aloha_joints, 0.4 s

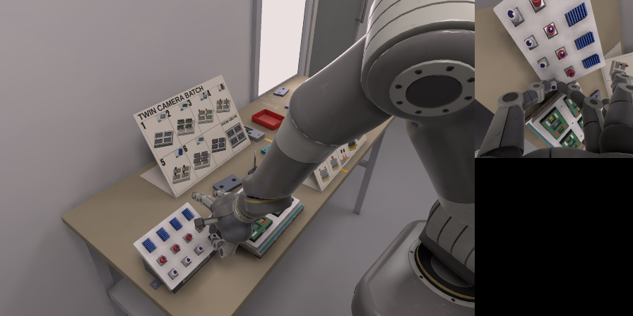R joints -74 34 -49 139 -33 -18 102, 511 180 94, 53 6 -85, 79 -40 46, 9, tips 0 -17 175, 30 110 169, 0 15 178, -30 110 168. Torso joints 765. Base. Camera 68 518 739, 59 -55 -59, -68 -73 0
[-1.285, 0.585, -0.856, 2.429, -0.580, -0.314, 1.788, 0.06, 0.000, -0.017, 0.175, 0.030, 0.110, 0.169, 0.000, 0.015, 0.178, -0.030, 0.110, 0.168, 0.765, 0.000, 0.000, 0.000]

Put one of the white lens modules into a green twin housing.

[-1.198, 0.494, -0.794, 2.419, -0.750, -0.212, 1.826, 0.00, 0.000, -0.011, 0.173, 0.030, 0.100, 0.174, 0.000, 0.003, 0.173, -0.030, 0.098, 0.175, 0.764, 0.000, 0.000, 0.000]
